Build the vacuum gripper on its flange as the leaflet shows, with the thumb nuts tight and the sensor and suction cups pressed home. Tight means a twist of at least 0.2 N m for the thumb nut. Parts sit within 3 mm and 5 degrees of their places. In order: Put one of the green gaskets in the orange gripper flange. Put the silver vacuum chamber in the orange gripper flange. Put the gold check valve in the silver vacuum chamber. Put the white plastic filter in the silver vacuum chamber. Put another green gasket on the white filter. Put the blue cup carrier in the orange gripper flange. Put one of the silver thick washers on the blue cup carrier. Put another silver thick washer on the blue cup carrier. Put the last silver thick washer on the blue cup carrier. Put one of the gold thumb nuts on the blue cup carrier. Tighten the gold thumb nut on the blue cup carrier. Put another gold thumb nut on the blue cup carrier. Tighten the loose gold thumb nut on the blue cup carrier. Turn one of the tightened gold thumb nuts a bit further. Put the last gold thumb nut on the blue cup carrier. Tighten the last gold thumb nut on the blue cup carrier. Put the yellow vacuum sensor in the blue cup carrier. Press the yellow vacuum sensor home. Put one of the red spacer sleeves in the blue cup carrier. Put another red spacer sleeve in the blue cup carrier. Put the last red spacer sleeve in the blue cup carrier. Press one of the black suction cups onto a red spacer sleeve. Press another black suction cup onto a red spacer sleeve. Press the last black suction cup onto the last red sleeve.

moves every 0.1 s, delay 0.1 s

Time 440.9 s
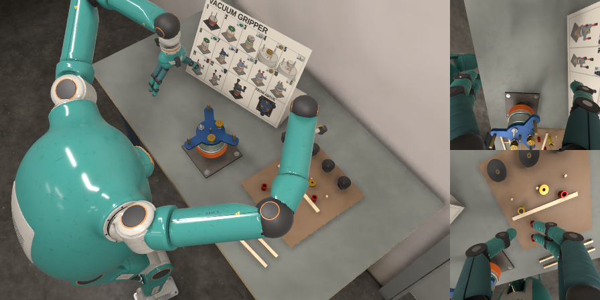C560 R547787418499600499526500404026t500478645i512521646m488521647e525737347 L456781486499600500582501557126t500584640i512417641m488417641e393726526

R520510491500481499500e500504498
R519510492500481499500 Le500500500
R517510493500481500500e501504500
R516522491499482501500
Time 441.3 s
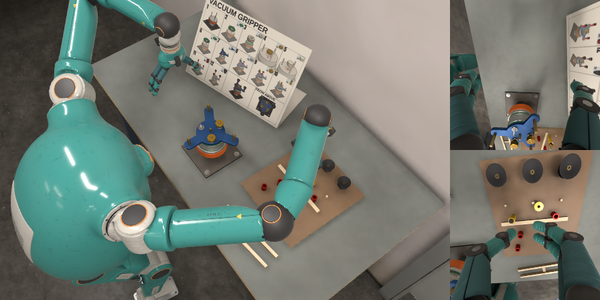C560 R556791414500600500553500415026t500478645i512521646m488521647e525739346 L456780486499600500582501557126t500584640i512417641m488417641e393725526

R518517494501482499500
R514528493500484499500
R510525496500486500500
R506520497500490500500
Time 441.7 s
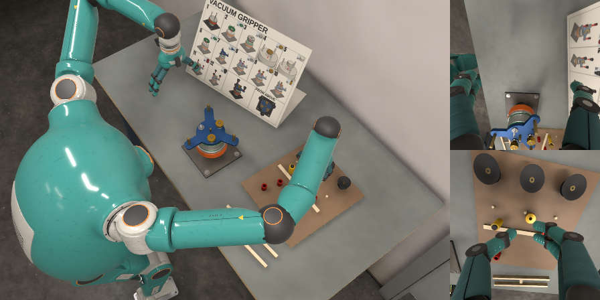C560 R564801410500600500575500434026t500478645i512521646m488521647e526744346 L456781486499600500582501557126t500584640i512417641m488417641e393726526

R504516498500493500500
R502512499
R500510500
hold
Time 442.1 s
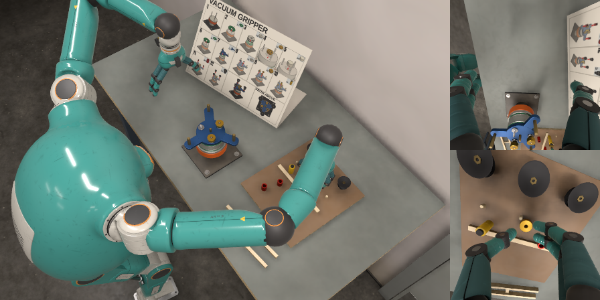C560 R566809409499600500582500443026t500478645i512521646m488521647e527748347 L456781486499600500582501557126t500584640i512417641m488417641e393726526

hold
R500500500
hold
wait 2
R502502500500500499500t500497500i500504500m500503499
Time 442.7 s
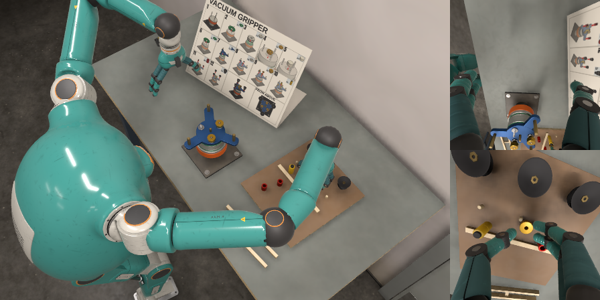C560 R566810410499600500582500443026t500478645i512521646m488521647e527748346 L456781486499600500582501557126t500584640i512417641m488417641e393726526

R504505501
R503508501m500503500
R501509500
R500508499
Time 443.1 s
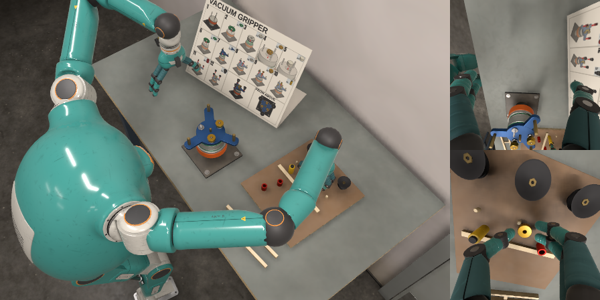C560 R567812410500600500582500443032t500475645i512524646m488524646e527749347 L456781486499600500582501557126t500584640i512417641m488417641e393726526

R500506500
hold
R500501500
hold
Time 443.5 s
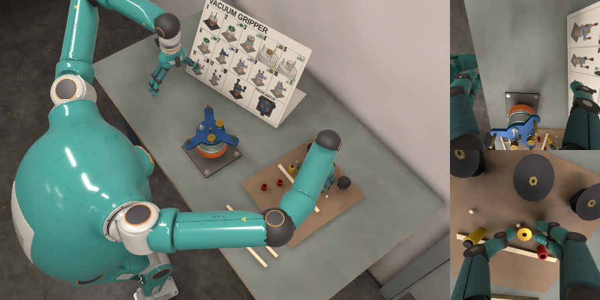C560 R567815410500600500582500443033t500475645i512525646m488525647e527750347 L456781486499600500582501557126t500584640i512417641m488417641e393726526

hold
R499500500t500504500i500497500m500496500
R498500500i500496500m500495500
R498501500t500505500m500495500
Rt500505500i500496500m500495500
R500500500t500504500i500496500m500495500
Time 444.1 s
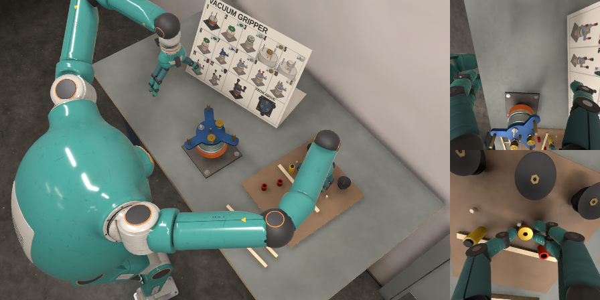C560 R566815410500600500582500443025t500478645i512522646m488520647e527750347 L456781486499600500582501557126t500584640i512417641m488417641e393726526

Rt500505500i500496500m500495500
Rt500499500i500496501m500499500
Ri500496501
Ri500495500m500500499
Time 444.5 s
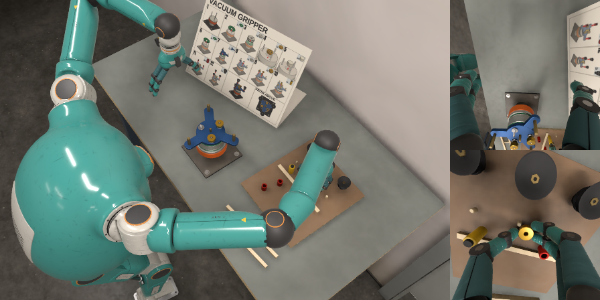C560 R566815410500600500582500443020t500481646i512518646m488518647e527750347 L456781486499600500582501557126t500584640i512417641m488417641e393726526

Ri500494499
Rt500504499i500498499m500496499
Rt500508497i500497498m500494498
Rt500507498i500498499m500495499
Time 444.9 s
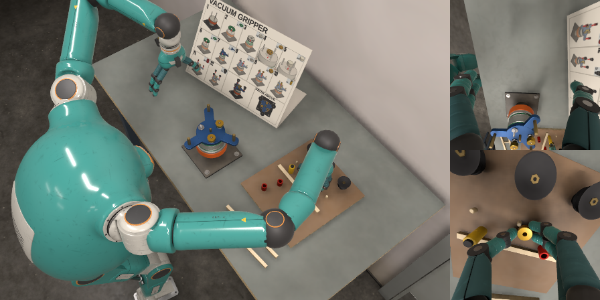C560 R566815410500600500582500443020t500479646i512514647m488518647e527750347 L456781486499600500582501557126t500584640i512417641m488417641e393726526

Rt500507498i500497499m500495499
Rt500505499m500496499
Rt500501500i500499500m500498500
Rt500499500i500501500m500501500
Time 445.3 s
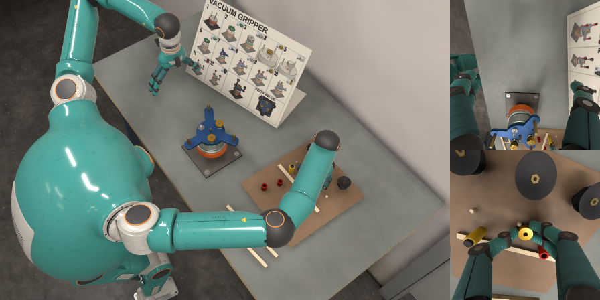C560 R566815410500600500582500443018t500481645i512515647m488517647e527750347 L456781486499600500582501557126t500584640i512417641m488417641e393726526

Rt500497500i500502500m500502500
Ri500503500m500503500
hold
Ri500504500
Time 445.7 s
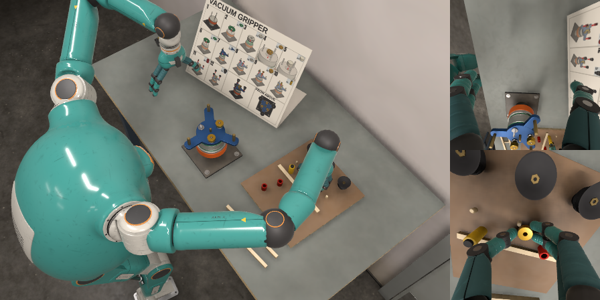C560 R566815410500600500582500443022t500478646i512517647m488519647e527750347 L456781486499600500582501557126t500584640i512417641m488417641e393726526

hold
hold
R499500499
Ri500501500
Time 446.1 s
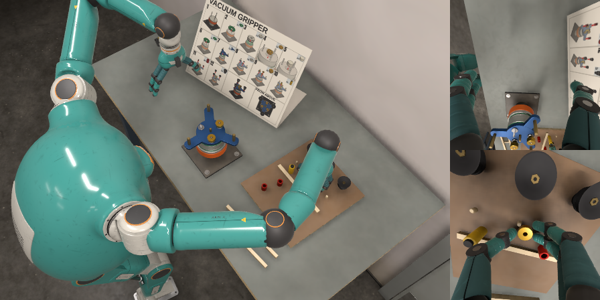C560 R566815410500600500582500443025t500478646i512520647m488521647e527750347 L456781486499600500582501557126t500584640i512417641m488417641e393726526

R499499499
hold
R500500500
hold
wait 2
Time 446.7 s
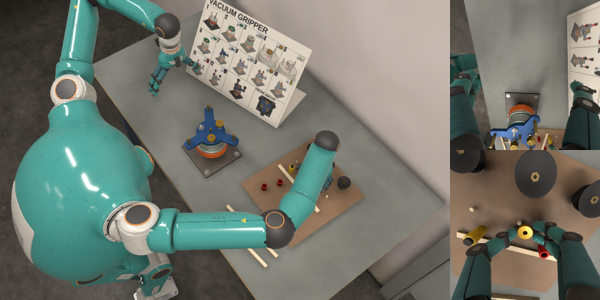C560 R566815409500600500582500443026t500478645i512521647m488521647e527750346 L456781486499600500582501557126t500584640i512417641m488417641e393726526

hold
hold
R500501500
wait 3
Rt500505500i500494500m500494500
hold
Rt500505500m500494500
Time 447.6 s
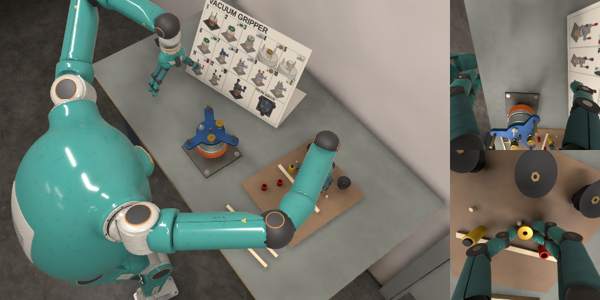C560 R566815409500600500582500443024t500479646i512520647m488520647e527750346 L456781486499600500582501557126t500584640i512417641m488417641e393726526

Rt500501499i500499499m500498499
Rt500505498i500496498m500495498
Rt500509496i500493497m500493497
Rt500512496i500491497m500491497
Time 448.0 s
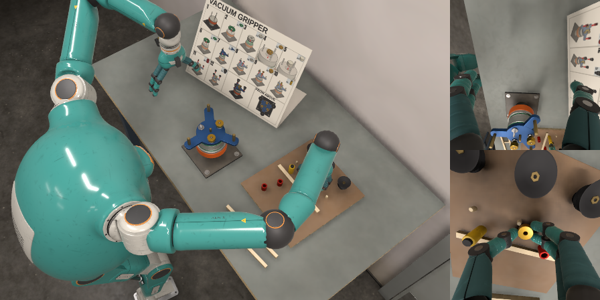C560 R566815409500600500582500443019t500481645i512517646m488516647e527750346 L456781486499600500582501557126t500584640i512417641m488417641e393726526

hold
hold
Rm500491497
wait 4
R500498500
R500497500
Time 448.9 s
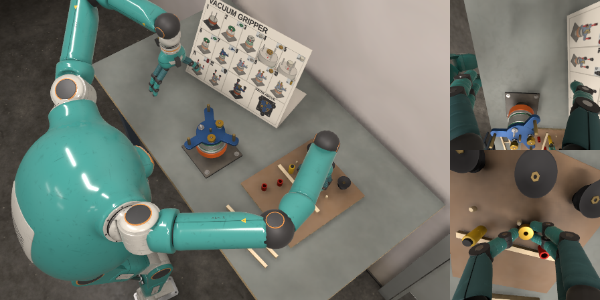C560 R566815409500600500582500443017t500482645i512516646m488516647e527750346 L456781486499600500582501557126t500584640i512417641m488417641e393726526

R500496500
R500496500
R500494500
R500492500
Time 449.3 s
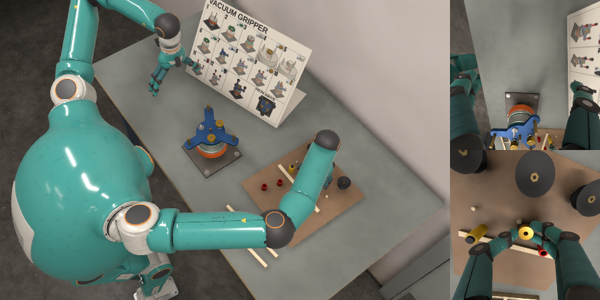C560 R566814409500600500582500443017t500482645i512516646m488516647e527750346 L456781486499600500582501557126t500584640i512417641m488417641e393726526

R499490500
R498490499500498500500
R498488499500497500500
R498485499500497500500
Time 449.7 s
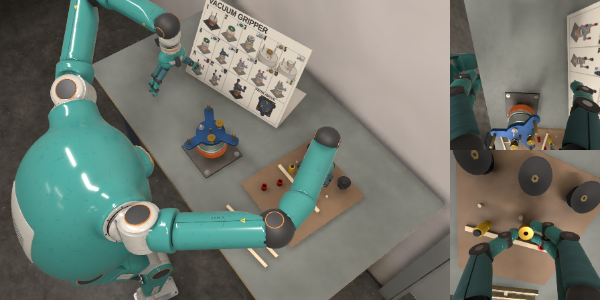C560 R565809409500600500583500444017t500482645i512516646m488516647e527748345 L456781486499600500582501557126t500584640i512417641m488417641e393726526

R496484499500497500500
R493485500500497500500
R491488501500495500500
R490491501500493500500
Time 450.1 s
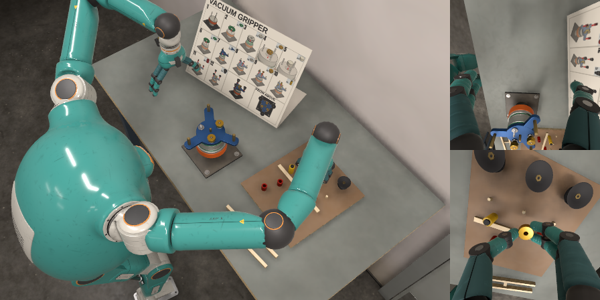C560 R564803409500600500585500448017t500482645i512516646m488516647e526745344 L456781486499600500582501557126t500584640i512417641m488417641e393726526

R488493501500492500500
R486494501500492500500
R484494501499492501500
R484495502499492501500
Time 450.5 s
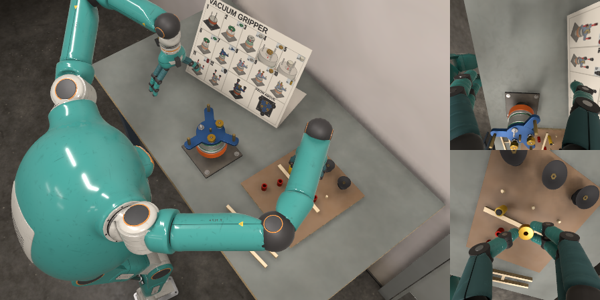C560 R558800409501600500591499459017t500482645i512516646m488516647e526744342 L456781486499600500582501557126t500584640i512417641m488417641e393726526

R484495502500492500500
R485495501500492500500
R485494501500492500500e498493496
R484494502500492501500
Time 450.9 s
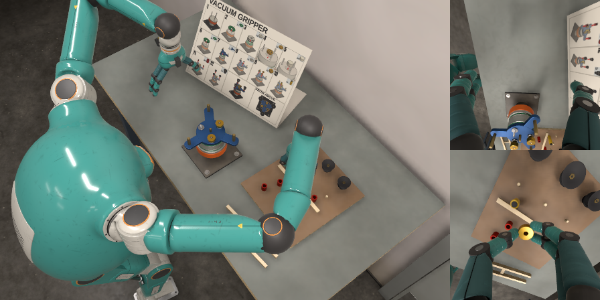C560 R551797410500600499595499470017t500482645i512516646m488516647e525742340 L456781486499600500582501557126t500584640i512417641m488417641e393726526

R484494502500492501500
R484496502500492500500
R484494502500493500500
R484494502500493500500
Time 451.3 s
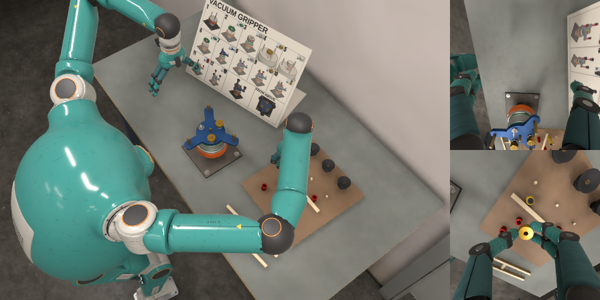C560 R545795411500600500598500481017t500482645i512516646m488516647e525740339 L456781486499600499582501557126t500584640i512417641m488417641e393726526

R485495501500492500500
R485495501500492500500
R484495501500492501500
R484494502500492501500
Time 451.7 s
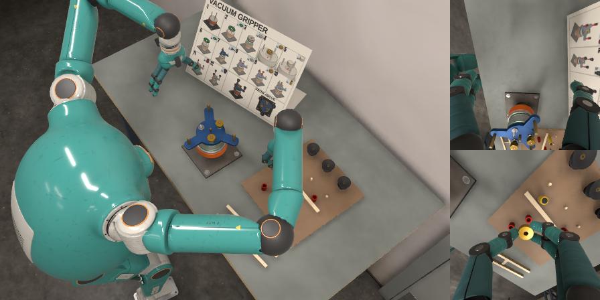C560 R537793412501600500600499493017t500482645i512516646m488516647e524739338 L456781486499600500582501557126t500584640i512417641m488417641e393726526

R484494502500492500500
R484495502500492500500
R484495501500493500500
R484494502500493500500
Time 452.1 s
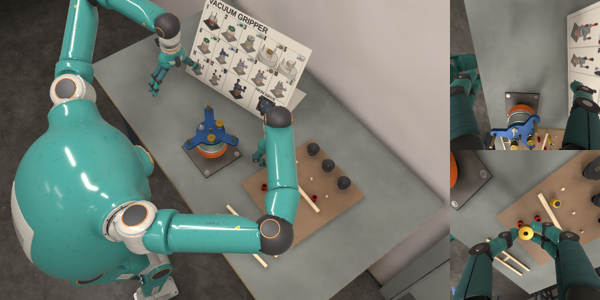C560 R531791412501600500600499504017t500482645i512516646m488516647e524738338 L456781486499600500582501557126t500584640i512417641m488417641e393726526

R486494502500493500500
R488496501500493501500
R490497501500495501500
R492498501500497500500
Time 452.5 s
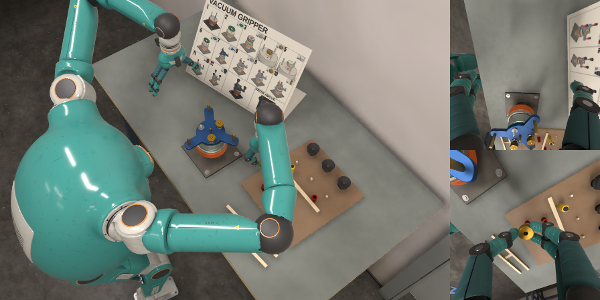C560 R525788413500600500599500515017t500482645i512516646m488516647e524737339 L456781486499600500582501557126t500584640i512417641m488417641e393726526

R496499501500498500500
Ri500493498
R500500500
hold
R499499500
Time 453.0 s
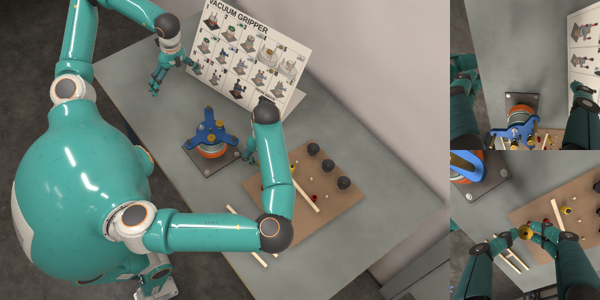C560 R523788413500600500598500518017t500482645i512515646m488516647e524737339 L456781486499600500582501557126t500584640i512417641m488417641e393726526

R496498501500499500500
R493496503500498500500
R489494504500497500500
R487492505500496500500
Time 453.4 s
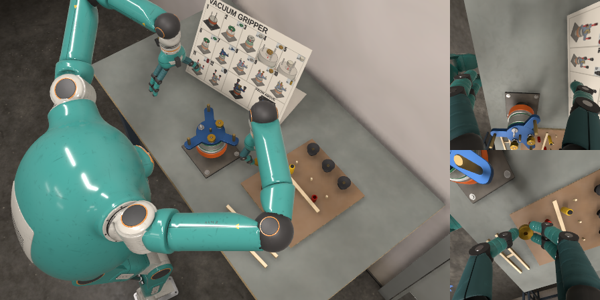C560 R521787414500600500598500519017t500482645i512515646m488516647e524736340 L456781486499600500582501557126t500584640i512417641m488417641e393726526

R486491505500496500500
R486491505500496500500e498492507
R486492505500495500500 Le500502501
R486493505500495500500e499493507
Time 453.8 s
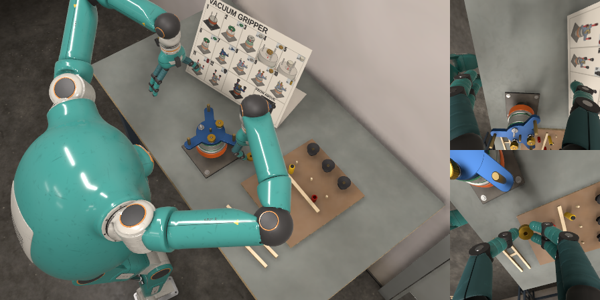C560 R515782416501600500597499526017t500482645i512515646m488516647e524734342 L456780486499600500582501557126t500584640i512417641m488417641e393725526

R485496504499496501500i500495499m500490496
R485487506500496499500
R485492506500496500500
R486493506500496500500
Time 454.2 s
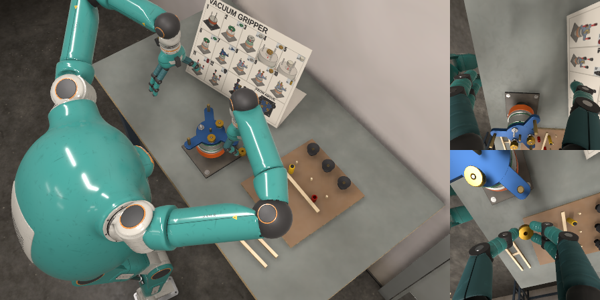C560 R508780418501600499595499532017t500482645i512515647m488517647e523731346 L456781486499600500582501557126t500584640i512417641m488417641e394727526

R486494507500496500500
R486495508500496500500
R486496509500496501500
R486497510500496501500
